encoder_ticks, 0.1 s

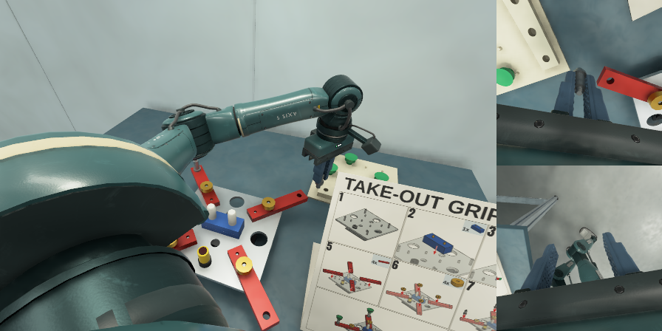R joints 98 97 -94 124 -89 93 -110, 310 -421 167, 0 0 -100, -68 -73 0, 60. L joints 62 47 -55 91 -109 103 -62, 504 287 118, 1 0 -100, -99 13 -1, 13. Torso joints 404. Base. Head 50 40. Camera 84 65 522, 49 59 -64, 76 -64 0
3162,3150,977,3457,1037,3112,795,60,2751,2580,1425,3079,803,3219,1345,13,404,0,0,2048,2616,2503

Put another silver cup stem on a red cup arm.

3161,3150,977,3458,1036,3111,795,60,2749,2665,1420,3175,862,3221,1374,0,405,0,0,2048,2616,2503
